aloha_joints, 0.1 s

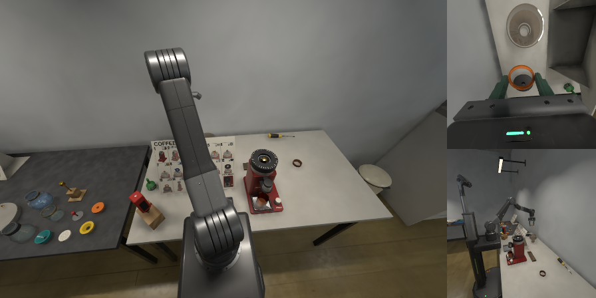R joints -18 53 56 0 70 108, 690 140 262, 1 0 -100, -100 0 -1, 57. Torso joints 535. Base. Camera -87 -6 817, 69 -6 -73, -8 -100 0
[-0.320, 0.931, 0.973, -0.001, 1.229, 1.894, 0.52, 0.535, 0.000, 0.000, 0.000]

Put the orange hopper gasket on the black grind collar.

[-0.293, 0.833, 1.082, -0.002, 1.225, 1.867, 0.48, 0.535, 0.000, 0.000, 0.000]
